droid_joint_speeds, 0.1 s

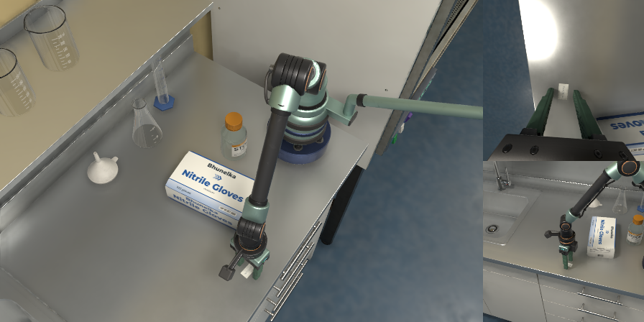R joints -15 39 106 36 -158, 397 107 15, -1 0 -100, -11 -99 0, 39. Camera 739 310 1100, -45 -30 -84, -58 82 1

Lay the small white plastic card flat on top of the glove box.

[-0.01, 0.05, 0.00, -0.05, 0.01, 0.51]
